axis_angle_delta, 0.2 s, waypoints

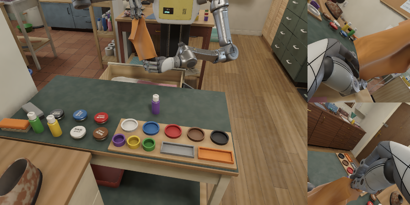R 587 -149 1122, 26 22 -94, 72 60 34, 0, tips 17 42 135, 26 54 136, 10 56 137, -11 51 132. L 566 -118 884, -25 -97 -8, -97 25 0, 10, tips 16 -38 134, 25 -64 135, 6 -65 135, -11 -63 131. Base. Camera 1506 62 1376, -77 -11 -63, -15 99 0

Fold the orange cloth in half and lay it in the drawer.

right position: 0.0 0.0 0.0; thumb: 0.5 3.6 -1.7; index: -0.6 -1.9 -0.9; middle: -0.4 -1.2 -0.6
left position: 0.0 0.0 0.0; gripper: 0.4; thumb: 0.0 -0.2 0.1; index: 0.0 0.4 0.0; middle: 0.0 0.4 0.0; ring: 0.0 0.2 0.0
base: 0.0 0.0 0.0
